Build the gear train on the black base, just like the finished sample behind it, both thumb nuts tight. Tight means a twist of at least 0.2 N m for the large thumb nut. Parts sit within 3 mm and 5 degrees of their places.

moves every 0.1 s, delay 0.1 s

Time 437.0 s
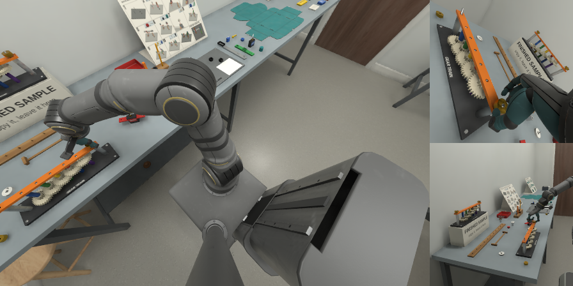C564 R387616302500600500403500525017t513518591i514559591m505536562e488546293

R516500507
R510500520t500500499
R511500526
R507500527
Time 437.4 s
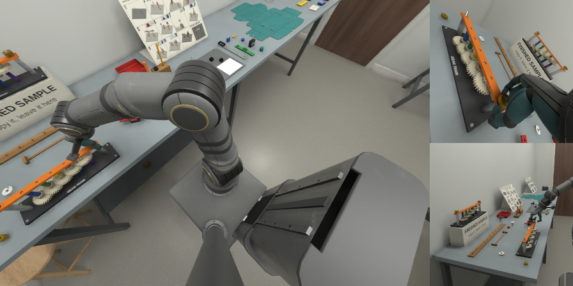C564 R392616310500600500403500523017t514520590i514563592m505536562e492544297

R490500522i500496499
R481500510i500495499
R484501495t500500501i500498500
R491501483500500500500i500500501
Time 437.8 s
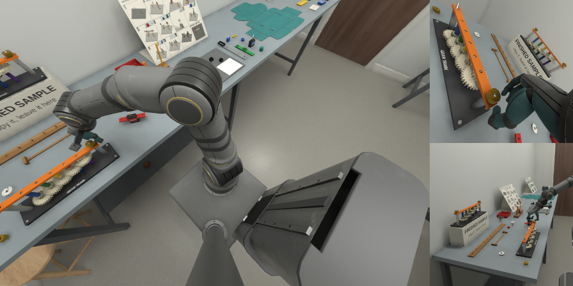C564 R389616309500600500403500525015t514519590i514558591m505536562e489546295

R489500476i500501500
R494500475i500501500
R509500478t505502500
R518501491t504503498
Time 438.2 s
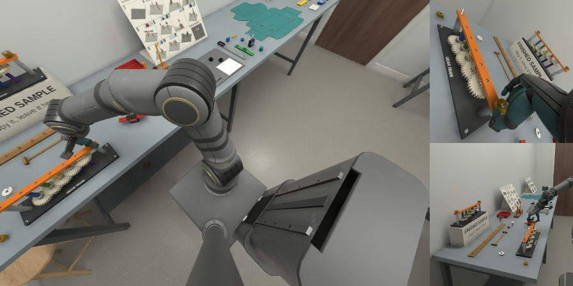C564 R387616302500600500403500525017t513518592i514559591m505536562e488546293

R516500507
R510500519t500500499
R511500526t499500500
R507500527
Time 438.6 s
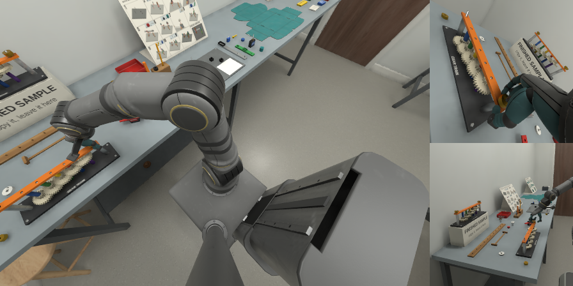C564 R392616310500600500403500523017t515520590i514562592m505536562e492544297

R491500522i499496499
R481500510i500495499
R484500495i500498500
R490500483i500500501
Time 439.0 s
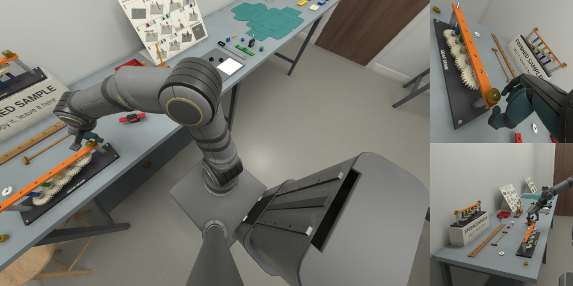C564 R389616310501600500403501525015t514519590i514559591m505536562e490546294

R489500476i500501500
R494500476
R510499478t504502499
R518500490
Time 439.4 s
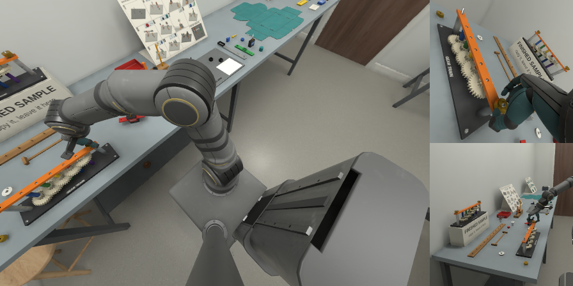C564 R387617302500600500403500525017t513518591i514559591m505536562e488546293

R516500507
R510500520
R511500526t499500500
R507500528
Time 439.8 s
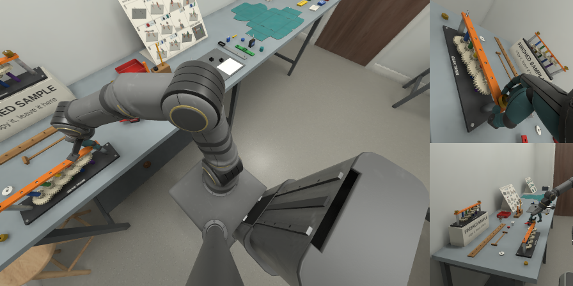C564 R392616309500600500403500523017t515520590i514562592m505536562e492544297

R491500523i499496499
R481500510i500495499
R484501495i500498500
R490500482
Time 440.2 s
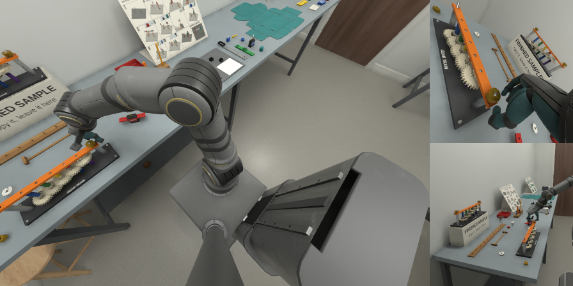C564 R389617309501600500403501525015t514520590i514558591m505536562e489546295

R489500477i500501500e492502502
R494500475t503501500
R509500478t506502499
R518500490
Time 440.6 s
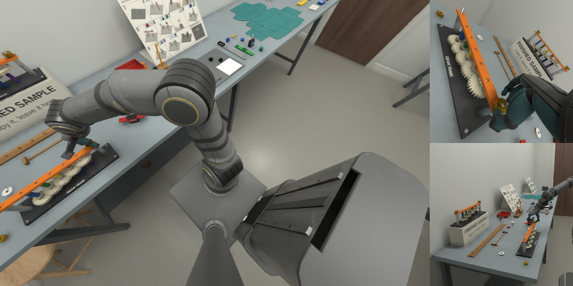C564 R387617302500600500403500525017t513518591i514559591m505536562e487546294

R516500507
R505500516t500501500
R496501516t499500500
R495501513
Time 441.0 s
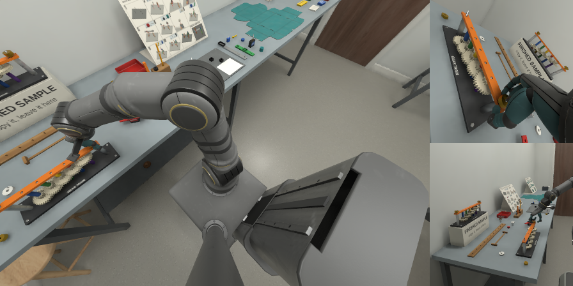C564 R391616309500600500403500523016t515520590i514560591m505536562e491545298

hold
hold
hold
hold
Rt500502500i500497500
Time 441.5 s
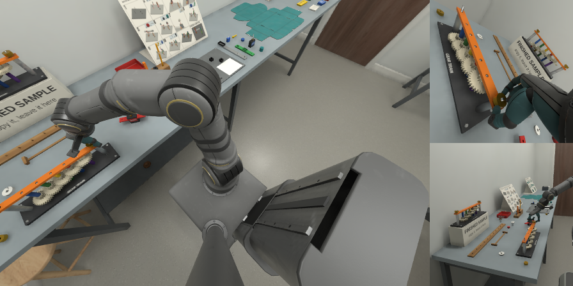C564 R390617306500600500403500525016t514520590i514559591m505536562e490546293

Rt500505500i500495500
hold
Rt500499500i501495500
Rt500502499i501497499
Rt501510496i502490495m500500498
Rt502518492i503485491m500500497
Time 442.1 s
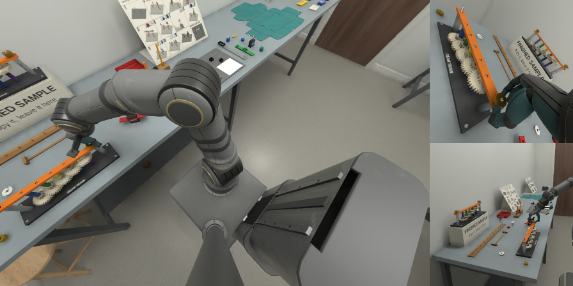C564 R390617306500600500403500525012t514521590i515555592m505536562e490546293

Rt501512495i502489494
R500499501500501500500t501511496i502490495m500500497
R500498500500507500500i501490496m500500497
R500499500500515500500
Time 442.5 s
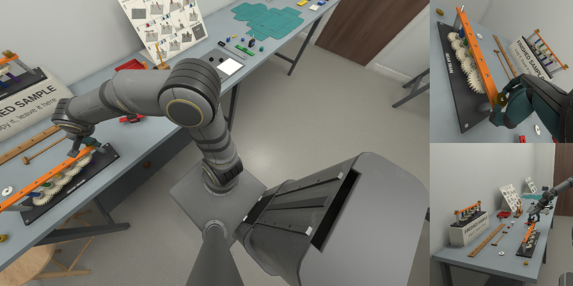C564 R390617306500600500404500526010t514523590i516554591m505536558e490546293

R500499500500521500500m500500497
R500499501500525500500t502511496i502489495
R500499501500526500500t502513495i502487494m500500497
R500499501500527500500t503515493i502485492
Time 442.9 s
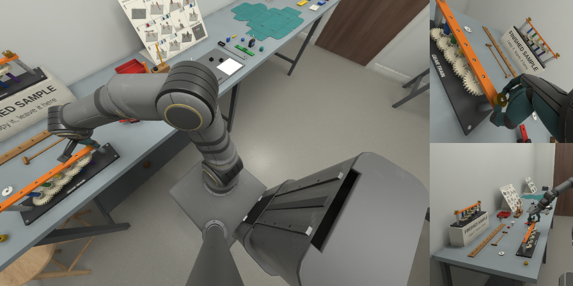C564 R390617306501600500412501548010t513523590i516554591m505536555e488546291

R500499501500527501500t503517492i502484491m500501498
R501499501501527501500t504519491i504483490
R501499501501526501500
R500499501500526500500
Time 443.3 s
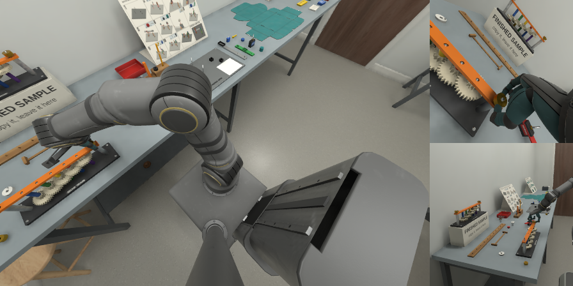C564 R390617306500600500429500570009t514524590i515554591m505537553e486546291

R501499501500526500500
R500499501500527500500
R500499501500527500500
R501499501500527500500
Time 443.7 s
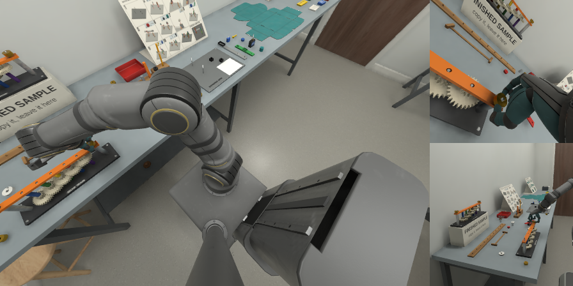C564 R390617306500600500448500585010t514523590i515554591m505537553e482548291

R501499501500526500500
R501499501500526500500
R501499501500526500500
R501499501500526499500
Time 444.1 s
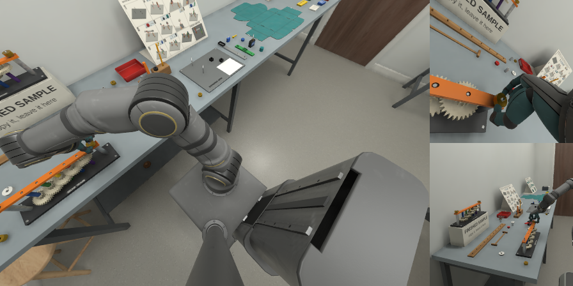C564 R390617305500600499477500597010t514523590i515554591m505537553e475551291

R501499501500526499500
R501499501500527500500
R501499501500527500500
R500499501500527500500
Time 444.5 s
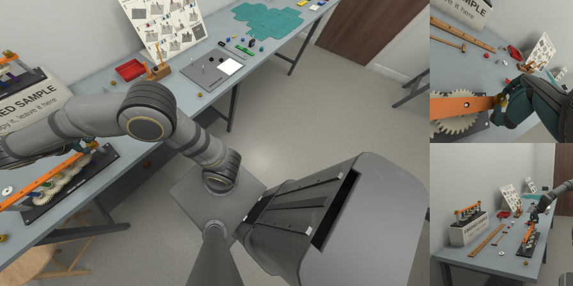C564 R391617310500600499503501600009t514523590i515554591m505537553e469554296

R501499501500526500500e478517502
R501499501500525500500
R501499501500518500500
hold
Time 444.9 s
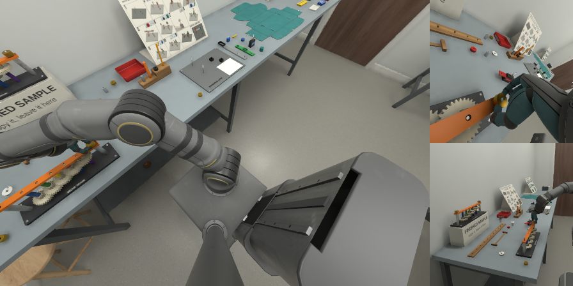C564 R391617309500600500529500596009t513524590i515554591m505537553e463559297

hold
hold
R501499501500501500500
hold
hold
